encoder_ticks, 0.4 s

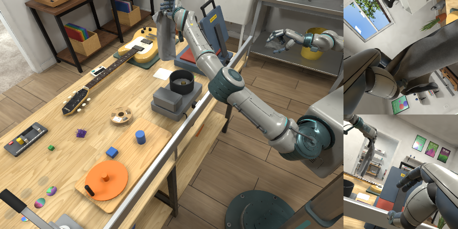R joints 78 97 107 132 76 14 -152, 521 -192 1155, 50 52 -69, 72 19 67, 50, tips 15 15 122, 24 80 123, 7 80 123, -9 31 78, -18 32 70. L joints 120 27 61 47 -67 -17 -69, 852 229 1321, 90 40 -17, -41 91 -4, 0, tips 18 -50 120, 23 -63 123, 4 -46 123, -13 -50 120, -28 -65 107. Torso joints 829. Camera -66 728 1782, 58 -32 -75, -53 -85 -4
2941,3149,3266,3552,2917,2207,319,50,15,15,122,24,80,123,7,80,123,-9,31,78,-18,32,70,3410,2352,2746,2585,1286,1859,1268,0,18,-50,120,23,-63,123,4,-46,123,-13,-50,120,-28,-65,107,829

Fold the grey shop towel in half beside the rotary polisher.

2941,3150,3266,3553,2916,2206,321,50,15,15,122,24,80,123,6,80,123,-9,31,78,-18,32,71,3347,2305,2821,2470,1334,1838,1173,0,22,-81,97,20,-42,115,5,-35,116,-13,-50,120,-27,-66,107,829
